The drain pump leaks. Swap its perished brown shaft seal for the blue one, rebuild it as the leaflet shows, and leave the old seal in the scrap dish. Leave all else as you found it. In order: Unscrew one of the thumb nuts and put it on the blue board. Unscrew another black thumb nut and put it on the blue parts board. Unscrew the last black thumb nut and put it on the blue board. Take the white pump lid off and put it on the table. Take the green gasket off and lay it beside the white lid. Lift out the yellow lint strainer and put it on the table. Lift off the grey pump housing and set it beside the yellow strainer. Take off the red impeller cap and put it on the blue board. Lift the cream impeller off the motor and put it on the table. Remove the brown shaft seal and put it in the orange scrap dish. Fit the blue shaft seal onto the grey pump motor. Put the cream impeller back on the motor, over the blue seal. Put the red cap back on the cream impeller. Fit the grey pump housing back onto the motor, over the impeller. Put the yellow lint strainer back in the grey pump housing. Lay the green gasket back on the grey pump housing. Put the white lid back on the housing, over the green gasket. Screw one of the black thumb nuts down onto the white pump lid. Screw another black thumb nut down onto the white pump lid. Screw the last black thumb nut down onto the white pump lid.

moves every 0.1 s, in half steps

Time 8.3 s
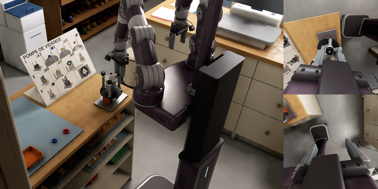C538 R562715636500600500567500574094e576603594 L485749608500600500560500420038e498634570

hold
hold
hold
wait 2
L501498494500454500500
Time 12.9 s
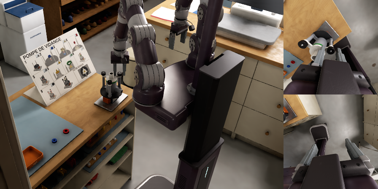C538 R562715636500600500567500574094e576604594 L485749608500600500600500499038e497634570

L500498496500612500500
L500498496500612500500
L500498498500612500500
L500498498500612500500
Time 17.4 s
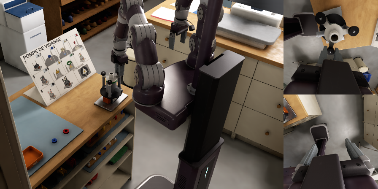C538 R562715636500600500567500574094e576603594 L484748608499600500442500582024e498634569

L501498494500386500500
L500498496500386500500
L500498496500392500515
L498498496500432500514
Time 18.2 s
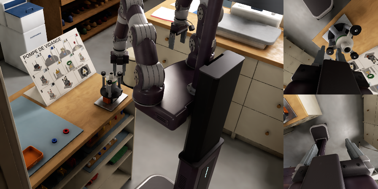C538 R562715636500600500567500574094e576604594 L484748607500600500400500494038e498634568

L500498498500588500500
L500498498500610500500
L502498498500612500500
L502498498500612500500
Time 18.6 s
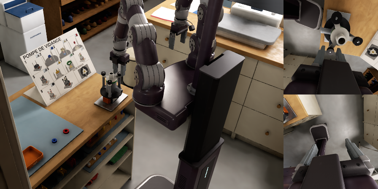C538 R562715636500600500567500574094e576604594 L484748608500600500421500561038e498635569

L502500496500612500500
L500500496500612500500
L500498496500614500500
L500498498500614500500
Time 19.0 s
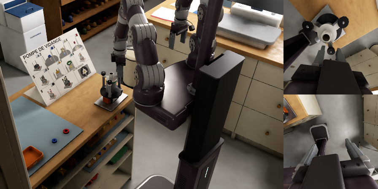C538 R562715636500600500567500574094e576604594 L484748608500600500492500600038e498635568

L500500498500612500500
Re500502500 L498500498500612500500e497498508
L498498498500612500500
L500498496500612500500
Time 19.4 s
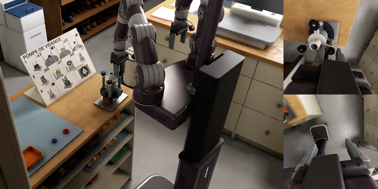C538 R562715636500600500567500574094e576604594 L484748608500600500568500573038e497634569

L500498496500612500500
L500498496500612500500
L500498498500612500500
L500498498500614500500
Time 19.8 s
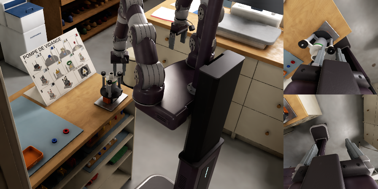C538 R562715636500600500567500574094e576604594 L484748608500600500600500510038e497634569

L500498496500614502500
L500498496500612502500
L502498496500612500500
L500498496500612500500
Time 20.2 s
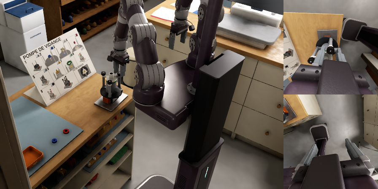C538 R562715636500600500567500574094e576604594 L484748608500600500567500426038e498634569

L500498496500612500500
L500498496500614500500
L500498498500614500500
L500498498500612500500
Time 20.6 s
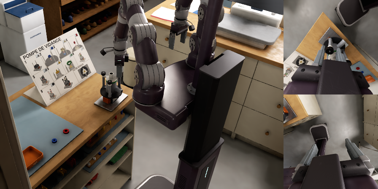C538 R562715636500600500567500574094e576604594 L484748607500600500500500400038e498634569

L500500496500612500500
L500500498500612500500
L498498498502604500500
L498498498502566500500
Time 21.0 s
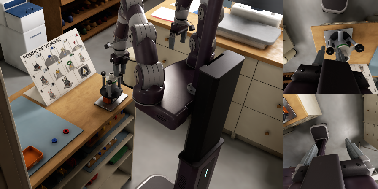C538 R562715636500600500567500574094e576604594 L484748608500600500427499432038e498635569

L500498498500526500500
hold
L500498498500500500462
hold
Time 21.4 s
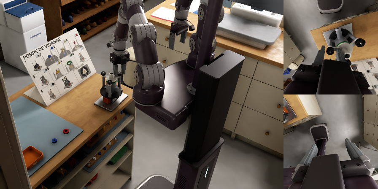C538 R562715636500600500567500574094e576604594 L484748608500600500415500448033e498635569

hold
hold
hold
hold
L499498494500452500500
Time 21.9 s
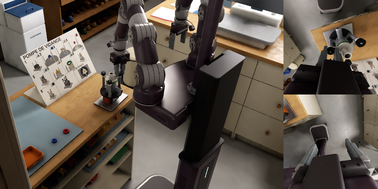C538 R562715636500600500567500574094e576604594 L485748608500600500415500448024e498635569

L499498494500406500500
L499498494500388500500
L499498494500386500500
L499498494500386500500
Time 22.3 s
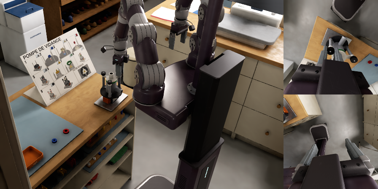C538 R562715636500600500567500574094e576604594 L485748608500600500482500402024e498635569

L499498494500386500500
L499498494500386500500
L499498494500386500500
L499498494500386500500
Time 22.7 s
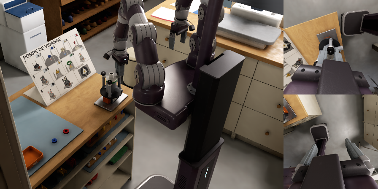C538 R562715636500600500567500574094e576604594 L485748608500600500551500414024e498635569

L499498494500384500500
L499498494500384500500
L499498494500386500500
L499498492500386500500
